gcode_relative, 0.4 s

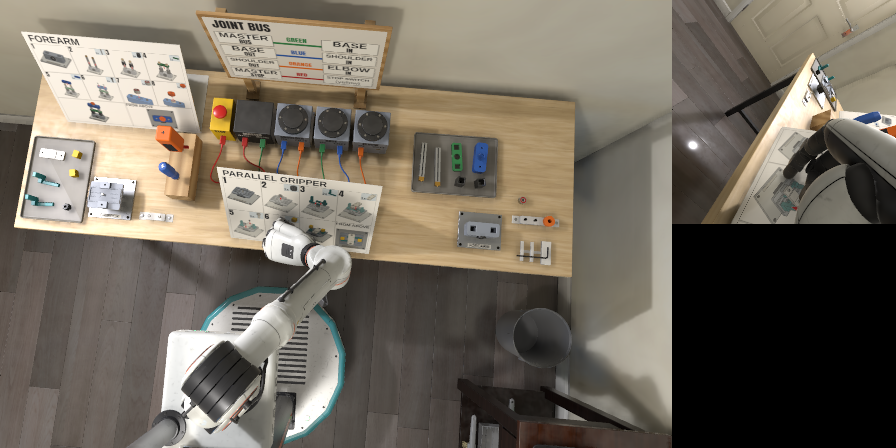R 458 -125 867, 39 -3 -92, 6 100 -1, 60, tips 22 11 177, 21 122 179, 9 62 105, -14 57 94, -30 55 84. Base. Camera 322 -262 2205, 14 1 -99, 5 -100 0

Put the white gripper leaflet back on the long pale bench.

G91 G1 X23.4 Y-1.3 Z0.1 A0.0 B0.0 C0.0 S34.3
M100 (thumb) 0.7 10.5 -0.9
M100 (index) 0.7 -11.6 -1.1
M100 (middle) 0.1 0.2 -8.0
M100 (ring) 0.3 -0.7 -6.4
M100 (little) 0.9 1.1 -5.6
